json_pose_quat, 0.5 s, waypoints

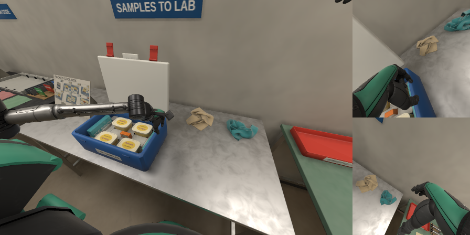R 547 -215 1484, 0 1 -100, 100 0 0, 96, tips 15 -12 123, 21 106 124, 4 106 125, -13 107 122, -28 104 102. L 432 239 1041, 0 0 -100, -100 -6 0, 22, tips 15 -21 124, 15 -72 126, 7 -43 74, -10 -40 66, -21 -39 60. Base. Head 20 40. Camera 88 26 1451, 71 27 -65, 34 -94 -1
{"right": {"position": [0.547, -0.215, 1.484], "rotation": [0.002, -0.707, -0.707, -0.003], "gripper": 0.096, "thumb": [0.015, -0.012, 0.123], "index": [0.021, 0.106, 0.124], "middle": [0.004, 0.106, 0.125], "ring": [-0.013, 0.107, 0.122], "little": [-0.028, 0.104, 0.102]}, "left": {"position": [0.432, 0.239, 1.041], "rotation": [0.002, -0.728, 0.685, 0.000], "gripper": 0.022, "thumb": [0.015, -0.021, 0.124], "index": [0.015, -0.072, 0.126], "middle": [0.007, -0.043, 0.074], "ring": [-0.010, -0.040, 0.066], "little": [-0.021, -0.039, 0.060]}, "base": [0.000, 0.000, 0.000], "head": [0.351, 0.697]}

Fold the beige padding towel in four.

{"right": {"position": [0.547, -0.211, 1.485], "rotation": [0.001, -0.707, -0.707, -0.002]}, "left": {"position": [0.432, 0.241, 1.040], "rotation": [0.001, -0.728, 0.685, -0.001], "index": [0.015, -0.073, 0.126], "middle": [0.007, -0.043, 0.075]}, "base": [0.007, -0.057, 0.010]}
